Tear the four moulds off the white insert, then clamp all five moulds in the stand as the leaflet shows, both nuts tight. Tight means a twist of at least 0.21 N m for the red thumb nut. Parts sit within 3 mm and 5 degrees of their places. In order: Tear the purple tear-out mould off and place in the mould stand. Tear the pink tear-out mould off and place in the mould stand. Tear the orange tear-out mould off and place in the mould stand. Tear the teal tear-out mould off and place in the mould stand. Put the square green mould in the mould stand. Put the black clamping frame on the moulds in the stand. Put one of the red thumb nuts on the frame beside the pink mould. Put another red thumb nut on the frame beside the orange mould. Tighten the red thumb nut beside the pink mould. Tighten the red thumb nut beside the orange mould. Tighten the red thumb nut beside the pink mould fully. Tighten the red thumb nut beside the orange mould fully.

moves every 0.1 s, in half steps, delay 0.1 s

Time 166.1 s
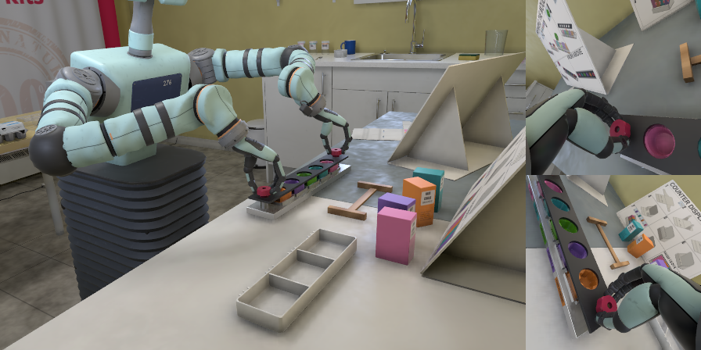C520 R499584457500600500599500488021t514522604i520555605m505556605e406554440 L545584519501600500402501480021t513477604i520444605m506443605e524533590

hold
hold
hold
R500506503499512502500
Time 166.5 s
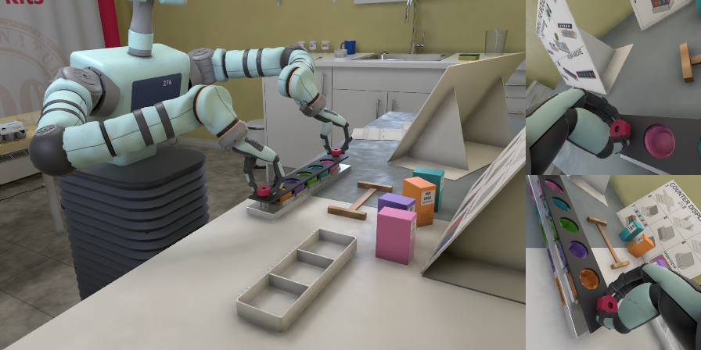C520 R499584457501600500599499488020t513522604i520555605m504555605e406554440 L545584519501600500402501480021t513477604i520444605m506443605e524533589

R500506503499524502500
R499506502500526500500
R500506500500528500500
R500506500502528501500
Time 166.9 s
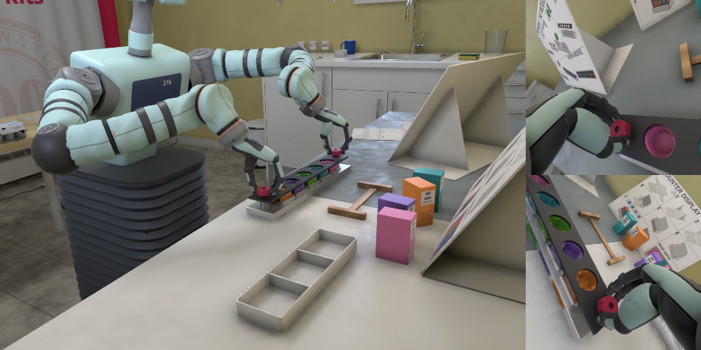C520 R499584457500600500596500472020t511522604i520554605m504556605e408553440 L545584519501600500402501480021t513477604i520444605m506443605e524533589

R499506502502528501500
R499506502499528502500
R500504500499528502500t506528489
R500504500500528500500
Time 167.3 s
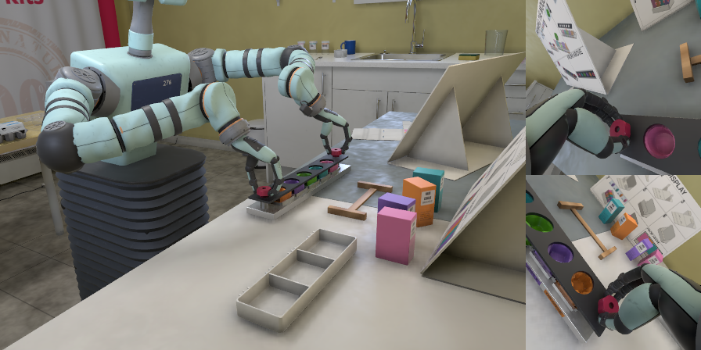C520 R499584457500600500588500453020t510522604i520554605m504556605e411552441 L545584519501600500402501480021t513477604i520444605m506443605e524533589

R499506502500528500500
R499504502499528502500t508528489
R500504500499528502500
R500504500500522500500
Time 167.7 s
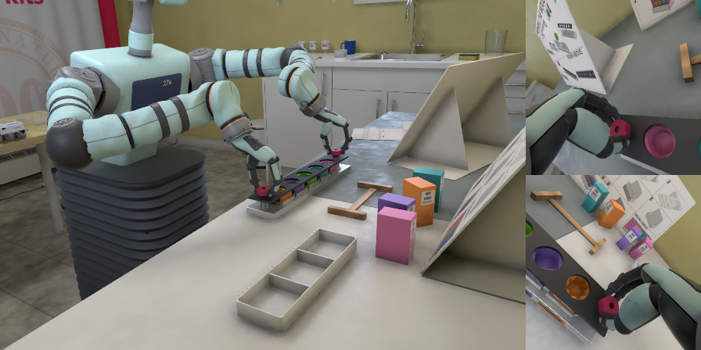C520 R499584457500600500577500436020t509522604i521554605m504556605e414551442 L545584519501600500402501480021t513477604i520444605m506443605e524533589

R497504500500514500500
R497504500500510500500t510528489
R499504502500510500500
R499504502502510501500
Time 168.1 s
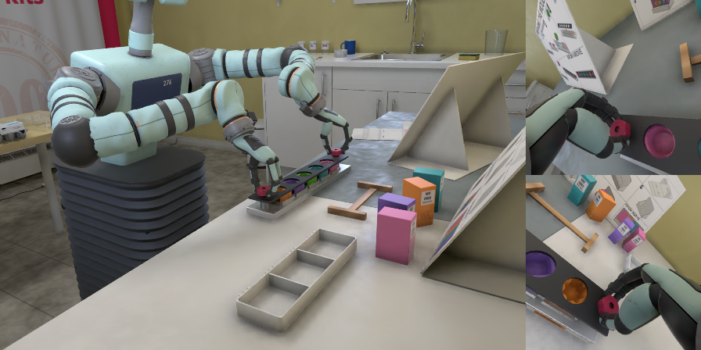C520 R499584457501600500570499429020t509522604i521554605m505556605e416551442 L545584519501600500402501480021t513477604i520444605m506443605e524533590

R499504502502510501500t511528489i497487496
R499504502499510502500
R499506502499512502500
R499506502500512500500t512529489i497487495
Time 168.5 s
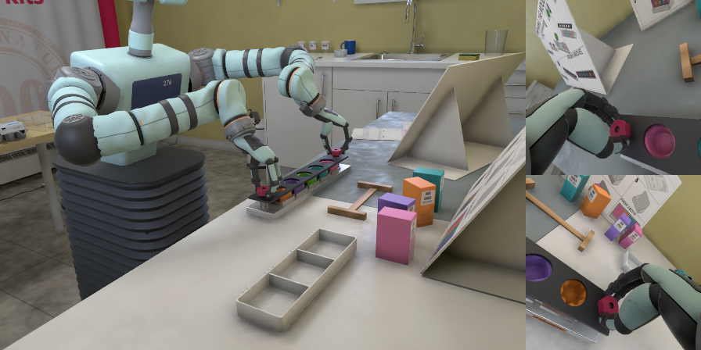C520 R499584457500600500565500424020t509522604i520554605m505556605e417550443 L545584519501600500402501480021t513477604i520444605m506443605e524533590

R499498502500496500500 L499498502
hold
hold
R499498502
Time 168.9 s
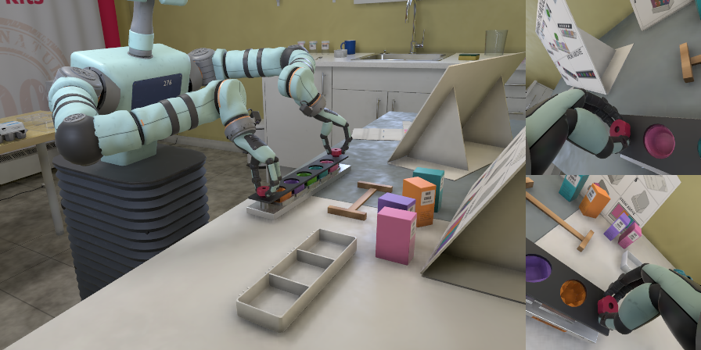C520 R499584457500600500566500425021t510522604i519554605m504556605e417550442 L545584519501600500402501480021t513477604i520444605m506443605e524533590

Rt512529488
R499500502500506500500
R497502500500516500500
R497504500500526500500
R497504500500530500500
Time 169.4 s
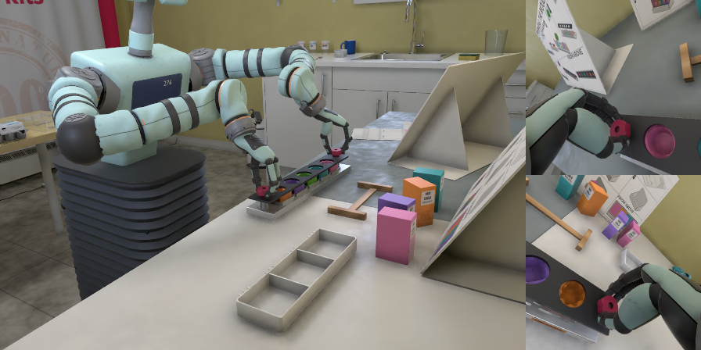C520 R499584457500600500560500420021t511522604i519555605m505556605e419549443 L545584519501600500402501480021t513477604i520444605m506443605e524533590

R497504500502528501500
R497502500502522501500
R497502500500514500500
R497504500500508500500
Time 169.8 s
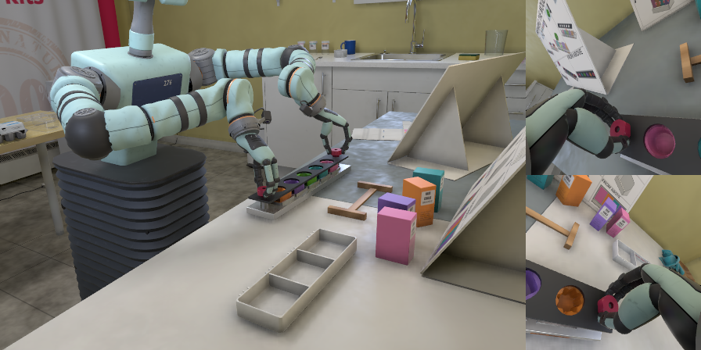C520 R499584457500600500546500411021t511522604i519555605m505556605e422548444 L545584519501600500402501480021t513477604i520444605m506443605e524533589

hold
hold
Rt498522491m500485494
R494498501t496507498i500496499m500493498
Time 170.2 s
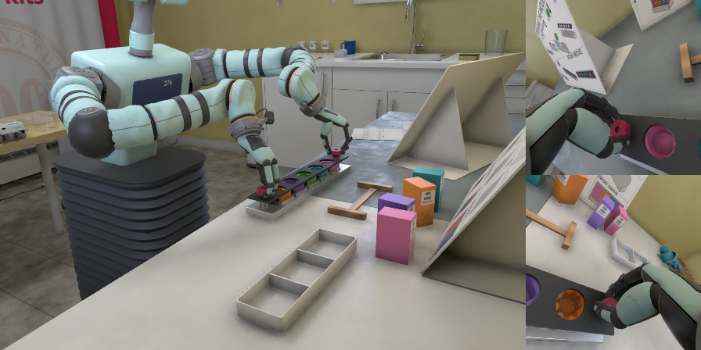C520 R500585457500600500544500410000t525540598i518547603m504550603e422548444 L545584519501600500402500480021t513477604i520444605m506443605e524533590

R498492506t498486506i501505502m500505502
R501490508t499483506i501507502m500509503
R501490506t499483506i501507502m500509502
R496492502t498487503i500506501m500507501
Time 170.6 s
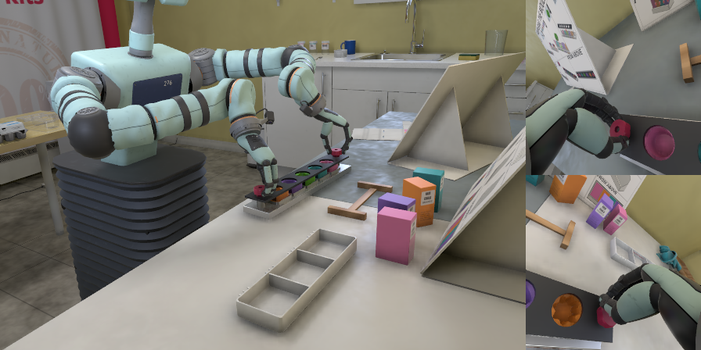C520 R500584457500600500544500410005t524535601i518551604m504554605e422547445 L545584519501600500402501480021t512477604i520444605m506443605e524533590

R494492501t498491501i500505500m500505500
Rt495487502i500507500m500506500
Rt492485502i501506500
Rt490485502i501505501m501503500
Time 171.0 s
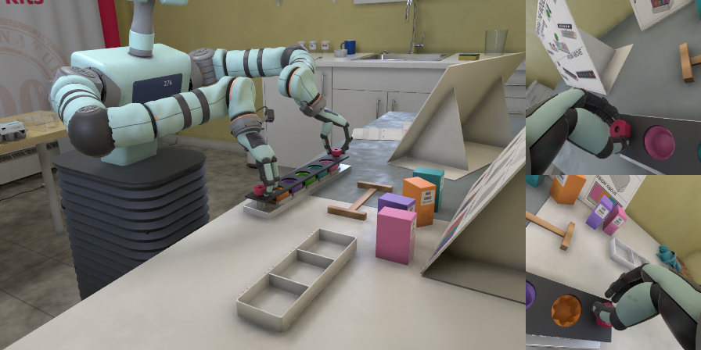C520 R500584457500600501544500410025t523522603i519558605m504561605e422547444 L545584519501600500402501480021t512477604i520444605m506443605e524533590

Rt489489500 Lt504474490m499512495
Rt491497500
R499496502t497503500
Rt500505500
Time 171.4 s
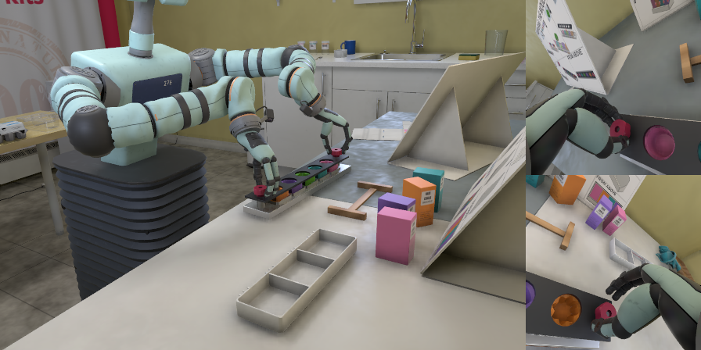C520 R499583457500600500544500410039t511511604i520562606m505563605e422547444 L545584519501600500402501480021t513477604i520444605m505443605e524533590

R497494500t502505500
Rt502505500
hold
Rt501506500i500501500
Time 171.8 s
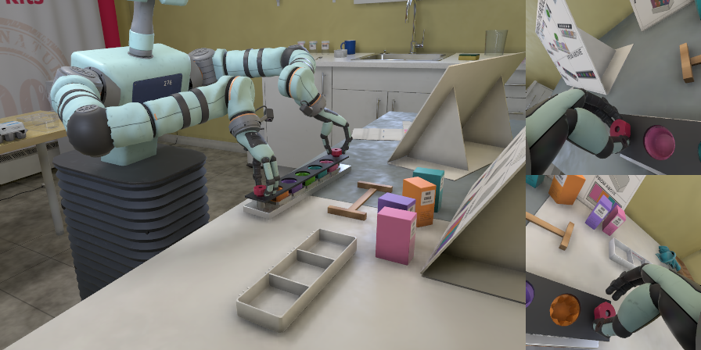C520 R499583457500600500544500410037t513513605i520563606m505563605e422546444 L545584519501600500402501480021t513477604i520443605m505443605e524533590

Rt501506500
R499496502t501507500
R494496505500492500500
R489496509500482500500t501507499
R489496509500464500500t500506499
R490496507500448500500
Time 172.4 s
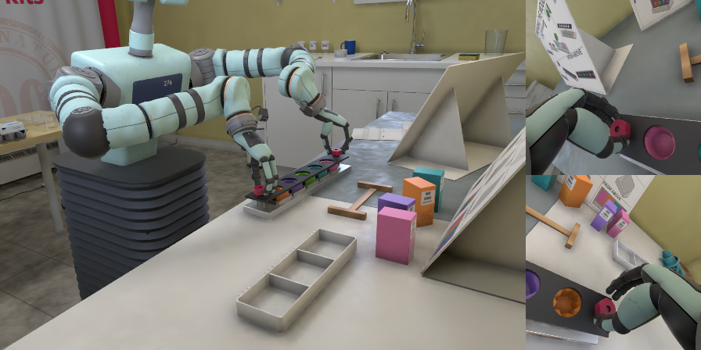C520 R498583458500600500557500418032t515519604i520563606m505563605e418548443 L545584519501600500402500480021t513477604i520444605m505443605e524533590

R494496505498460499500t498502499
R498496503498484499500t498499500
R499496502500496500500t499497500
Rt499496501
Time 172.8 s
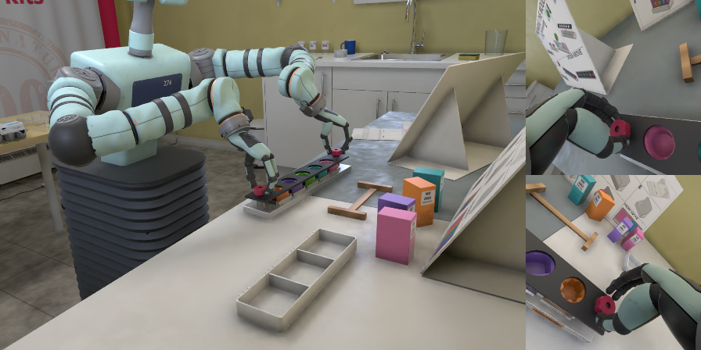C520 R497583459500600500571500429031t513519604i520563606m505563605e414550441 L545584519501600500402501480021t513477604i520443605m505443605e524533590

hold
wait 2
R499498504t500506500i500495500m500496500
Ri500494500m500490501
Rt500506500i500494500m500493501
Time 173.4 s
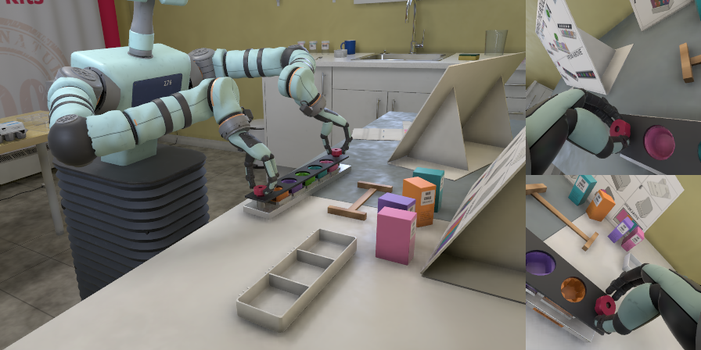C520 R497583459500600500571500429027t512520605i520560606m505559605e414550441 L545584519501600500402501480021t513477604i520443605m505443605e524533590

Rt500506500i500494500m500498500
R498500503500510500500t501506499i500497499m500496498
R498504503500520500500t502516495i499492498m500491496
R499506502500524500500t503525490i498488496m499485494
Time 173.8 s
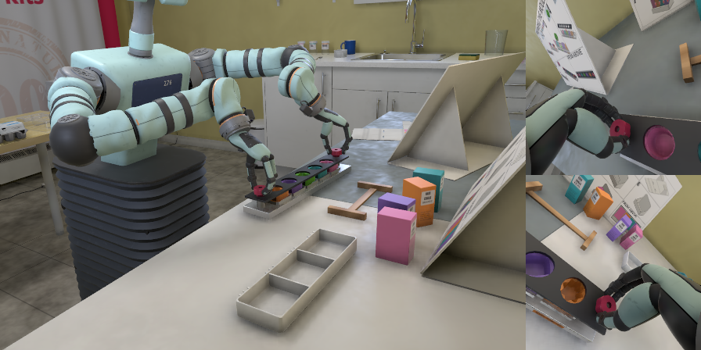C520 R497584459500600500566500424023t512522605i520557605m506558606e416550442 L545584519501600500402501480021t513477604i520443605m505443605e524533590

R499508502500524500500t503527489i498487495m499484493
R499506502500516500500i498486496m499484494
Rt505527489
Ri498488496 L499498502
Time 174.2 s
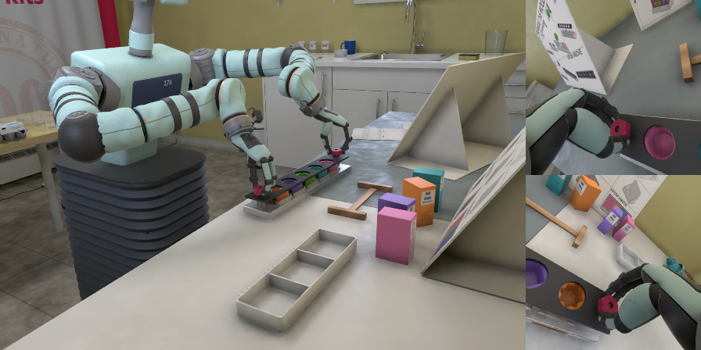C520 R497584459501600500556499417021t510523604i520555605m505558605e418549443 L545584519501600500402501480021t513477604i520443605m505443605e524533589

hold
L499498502500502500500
L499504502500516500500
L499508502500532500500
L499508502499538502500
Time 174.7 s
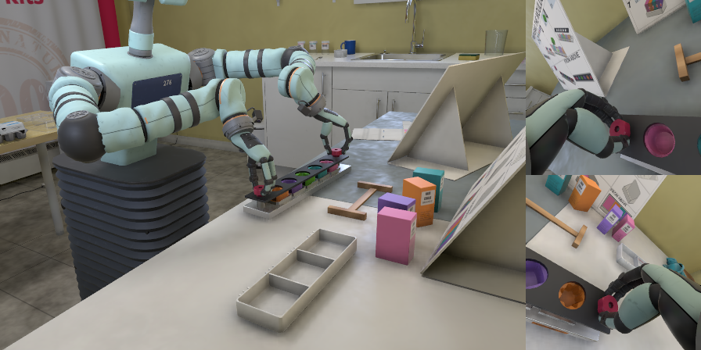C520 R497584459501600500556499417020t510524604i520555605m505558605e418549443 L545584519501600499400501492021t514477604i520443605m505444605e525535593

L499506502500538503500t501474490i498514495m500510496
Rt507526490i498487496m500483494 L499506502502534501500
L499506502500530500500
L497506500500528500500
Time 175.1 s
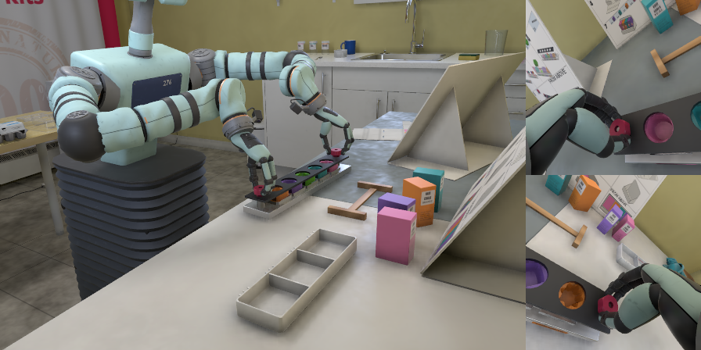C520 R497584459501600500556499417021t511523604i521555605m506558605e418549443 L545584519501600500402501518021t515477604i519443605m504444604e526538599

L497506500499528502500
L497506500499528502500
L499506502500528500500t499475490m501510497
L497506500502528501500
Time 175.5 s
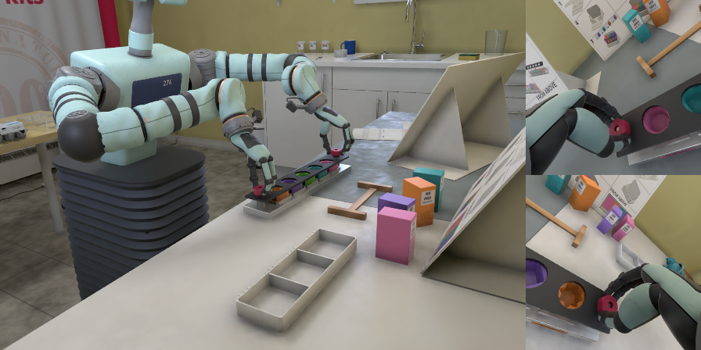C520 R497584459501600499556499417021t511523604i521555605m506558605e418549443 L545584519500600499407501538021t516477604i519443605m504444604e527540604

L497506500502526501500
Rt507526490 L498506499500520500500t497475491
L498506499500514500500
L497506500499512502500
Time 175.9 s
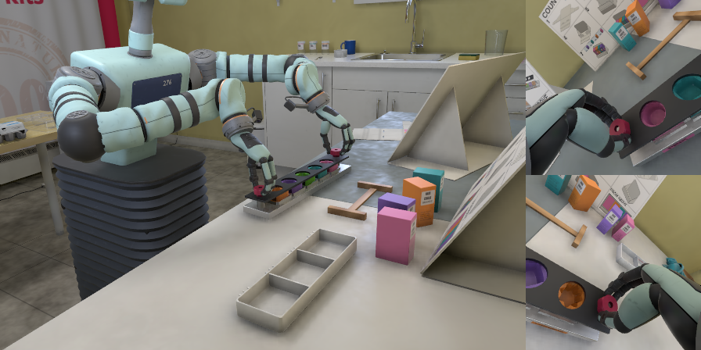C520 R497584459501600499556499417021t512523604i521555605m506558606e418549443 L545584519501600499414501551021t516477604i519443605m505444605e527541607

L497506500500512503500
L497506500502510501500t496475490
L497506500500510500500
L497506500500512500500
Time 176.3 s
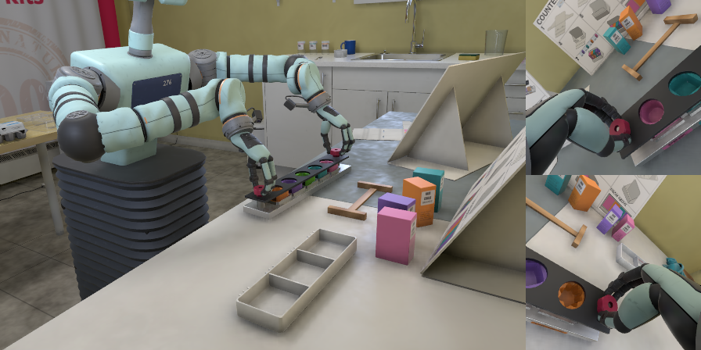C520 R497584459501600500556499417021t512523604i521555605m506558605e418549443 L545584519500600499418501557021t516476604i519443605m505443605e527542608

Rt508525490i497488496m498484493 L497506500500512500500t495475490
L497506500500510500500
R500498500500500500500 L500498500500500500500
hold
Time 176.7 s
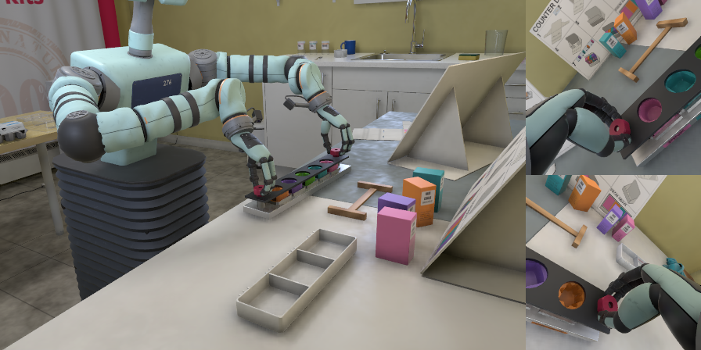C520 R497584459501600499557499418021t512523604i520555605m504557605e418549443 L545584519501600499420501560021t516477604i519443605m505444605e527542609

Rt508526490m500485494 Lt493475490i499514496
hold
hold
L500502500500512500500
Rt507528489i498487496 L500504500502524501500
